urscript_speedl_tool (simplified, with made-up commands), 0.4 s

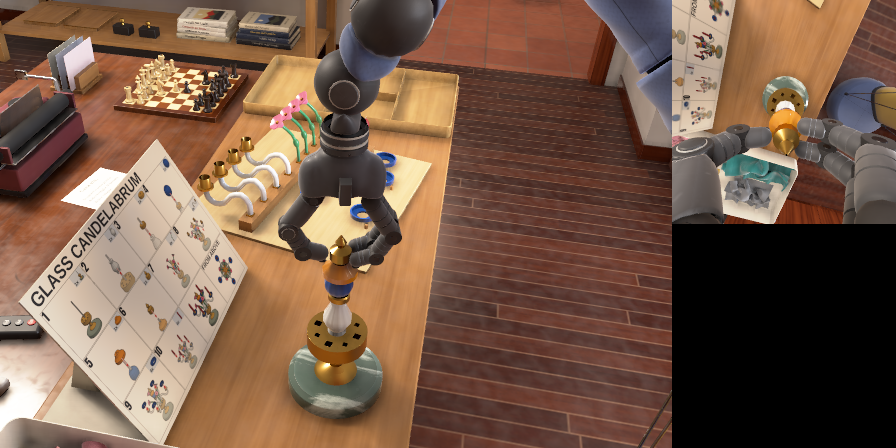R 21 606 740, -1 100 0, 100 1 7, 28, tips 0 -26 158, 15 24 160, -15 24 160. Base. Camera 861, 2 59 80, 100 -3 0

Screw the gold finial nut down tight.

speedl(in_tool([-0.004, 0.001, 0.001, 0.01, -0.02, -1.79]), a=5)
rq_move(209)
set_thumb([0.000, 0.000, 0.000])
set_index([0.000, 0.000, 0.000])
set_middle([0.000, 0.000, 0.000])
set_base([0.000, 0.000, 0.000])
